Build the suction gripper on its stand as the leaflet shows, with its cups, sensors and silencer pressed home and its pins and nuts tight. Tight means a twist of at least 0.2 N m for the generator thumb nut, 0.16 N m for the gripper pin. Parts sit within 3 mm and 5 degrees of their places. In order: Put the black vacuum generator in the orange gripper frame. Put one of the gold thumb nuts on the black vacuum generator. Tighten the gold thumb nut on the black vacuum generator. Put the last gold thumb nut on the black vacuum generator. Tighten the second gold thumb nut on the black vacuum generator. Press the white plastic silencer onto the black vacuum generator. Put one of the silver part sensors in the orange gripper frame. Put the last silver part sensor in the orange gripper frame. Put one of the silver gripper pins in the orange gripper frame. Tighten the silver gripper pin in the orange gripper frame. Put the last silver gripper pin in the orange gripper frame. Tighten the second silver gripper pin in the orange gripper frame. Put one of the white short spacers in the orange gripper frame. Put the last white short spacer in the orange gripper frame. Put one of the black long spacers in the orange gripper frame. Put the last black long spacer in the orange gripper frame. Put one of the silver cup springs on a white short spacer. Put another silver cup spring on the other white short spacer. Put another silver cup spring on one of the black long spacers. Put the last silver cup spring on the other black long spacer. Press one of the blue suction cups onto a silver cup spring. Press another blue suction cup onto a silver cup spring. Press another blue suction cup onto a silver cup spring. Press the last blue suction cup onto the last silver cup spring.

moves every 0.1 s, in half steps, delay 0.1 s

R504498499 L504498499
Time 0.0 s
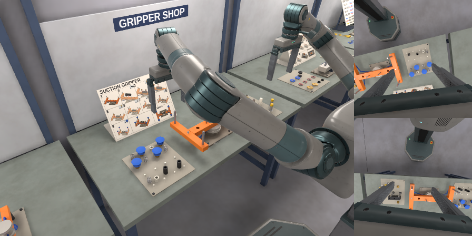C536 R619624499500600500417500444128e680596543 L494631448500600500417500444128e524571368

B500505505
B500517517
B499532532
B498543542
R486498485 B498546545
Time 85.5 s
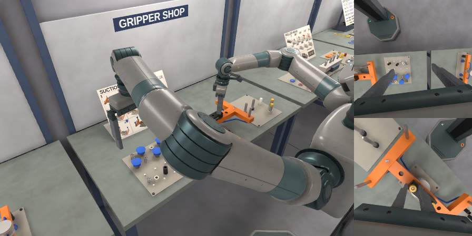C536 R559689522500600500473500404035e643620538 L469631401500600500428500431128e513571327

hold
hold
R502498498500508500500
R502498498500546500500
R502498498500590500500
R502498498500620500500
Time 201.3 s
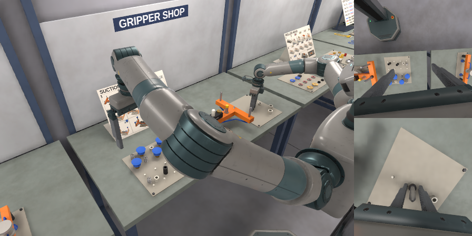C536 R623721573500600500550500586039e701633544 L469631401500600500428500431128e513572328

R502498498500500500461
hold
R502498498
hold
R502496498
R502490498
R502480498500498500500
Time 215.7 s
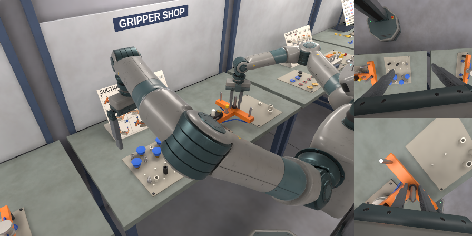C536 R585697542500600500600500494035e669615543 L469631401500600500428500431128e513572327

R502500500500366500500e497514504
R502500500500366500500e498516502
R500498500500366500500e498516502
R500500498500364500500e498516502
R500498498500364500500e498514502
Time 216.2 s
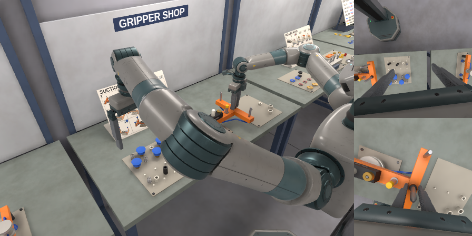C536 R585697543500600500556500583035e669618544 L469631401500600500428500431128e513572327

R502498498498364500500e498514502
R504498501498366500500e498512502
R504498501500366500500e498510502
R502498500500366500500
R502498498500366500500
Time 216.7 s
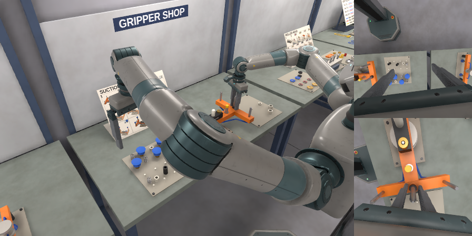C536 R585697543500600500447500585035e670621544 L469631401500600500428500431128e513572327

R502498498500366500500
R502500498500364500500e498510502
R502498498500364500500e496508501
R502498498500364500500e496508501
R502500498500366500500e496510501
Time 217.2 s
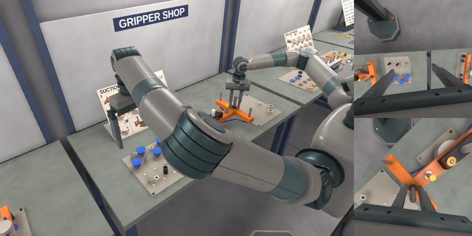C536 R585697543500600500400500507035e670623545 L469631401500600500428500431128e513571327

R502500500500366500500e494510501
R502498500500366500500e494510501
R502498500500366500500e494510501
R502498498500366500500e492508501
R502498498500372500500
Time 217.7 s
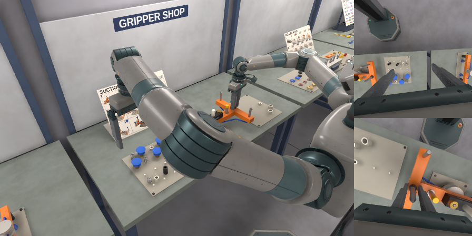C536 R585697543500600500443500418035e670624545 L469631401500600500428500431128e513571327

R500498500500410500500
hold
hold
R502498498500498500465
hold
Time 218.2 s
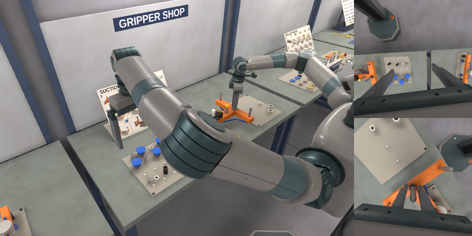C536 R584697543500600500490500401035e670626545 L469631401500600500428500431128e512571327

hold
hold
R502498498500508500500
R502498498500546500500
R502498498500590500500
R502498498500620500500e496490497
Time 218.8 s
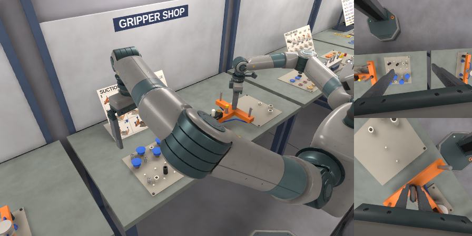C536 R585697543500600500474500403025e670626545 L469631401500600500428500431128e512571327

R504498499500632500500
R505498497500634500500
R505498497500636500500
R503498496500636500500
R503498494500634500500e494492499
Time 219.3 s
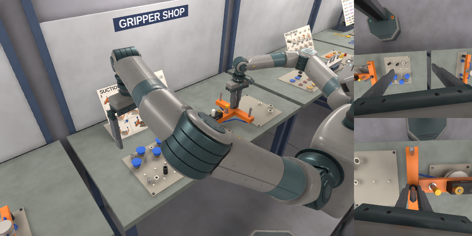C536 R585697543500600500408500461025e670624545 L469631401500600500428500431128e513572327

R503498496500634500500e492490499
R501498496500634500500e492490499
R501498496500636500500e492492499
R501500496500634500500e492492499
R501500496500634500500e494494499
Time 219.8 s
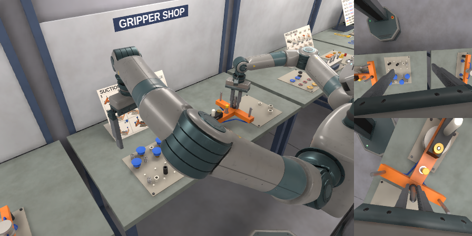C536 R585697543500600500427500568025e670621544 L469631401500600500428500431128e513571327

R501500496500634500500e496496499
R503500496500636500500e496494497
R503500496500636502500e496492497
R503500496500634500500e496492497
R503500496500634500500e496490499
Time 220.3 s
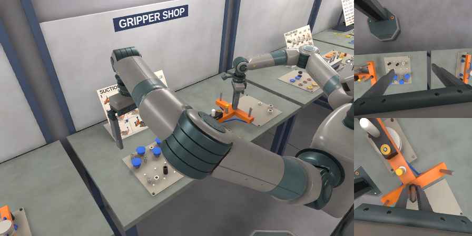C536 R585697543500600500512500599025e670620544 L469631401500600500428500431128e513572327

R502500498500634500500e494490499
R500500498500636500500e492490497
R500500498500636500500e492492497
R500500500500636500500e492492497
R502500500500634500500e492490499
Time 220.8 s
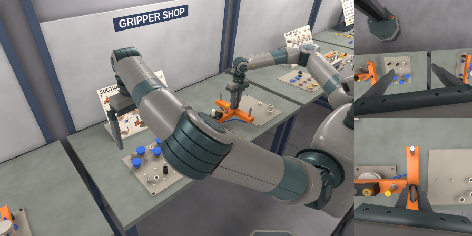C536 R585697542500600500592500540025e669617544 L469631401500600500428500431128e513572327

R502500500500634500500e492490497
R502500500500634500500e492488497
R502500500500636500500
R502500500500636500500
R502500500500628500500
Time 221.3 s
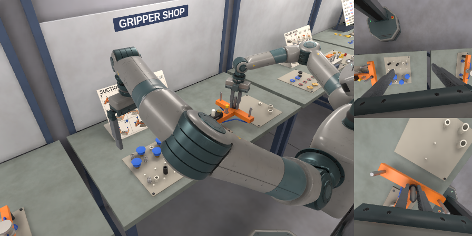C536 R585697542500600500581500441025e669614543 L469631401500600500428500431128e513571327

R504498499500588500500
R504498499500544500500
hold
hold
hold
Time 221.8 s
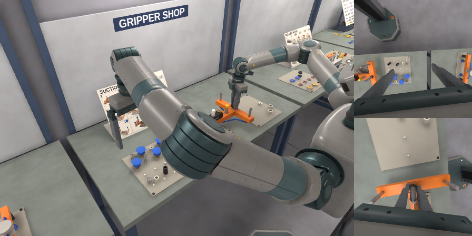C536 R585697543500600500534500406025e669613543 L469631401500600500428500431128e513571327

R502498498500454500514
R502498498500408500510e494508501
R502498498500374500500e495512503
R502498498500366500500e495514503
R502498498500366500500e497516504
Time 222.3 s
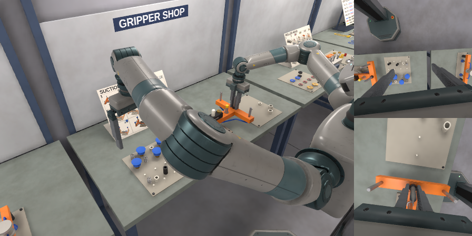C536 R585697542500600500570500429025e669614543 L469631401500600500428500431128e513571327

R502498498500366500500e498516502
R502498498500366500500e498516502
R502500500500364500500e499516504
R502500500500364500500e499516504
R502500500500364500500e497514504
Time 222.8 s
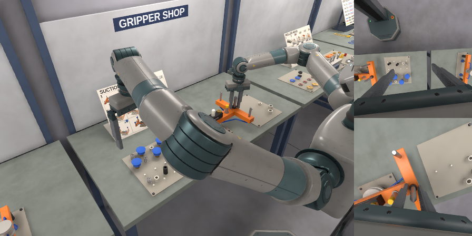C536 R585697542500600500594500535035e669617544 L469631401500600500428500431128e513571327

R504500501500366500500e500516502
R502498500500366502500e500514502
R502498500500366502500e500514502
R502498500500366500500e498512502
R502498498500366500500e496512501
